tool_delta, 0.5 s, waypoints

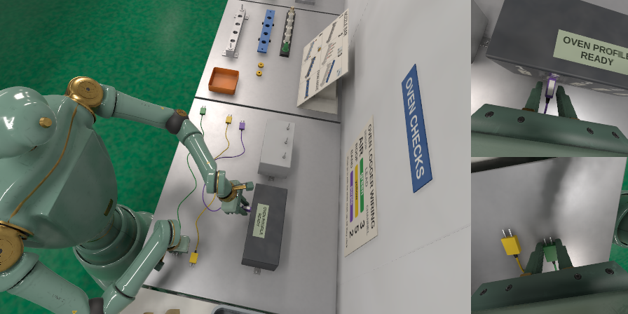R -171 1128 274, 0 100 0, -99 0 11, 24. L 75 1090 421, 50 86 -9, -19 0 -98, 28. Base. Camera 1143, 3 86 51, 100 -4 0

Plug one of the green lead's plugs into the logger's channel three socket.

R491486449518489485476 L498504447478489506500
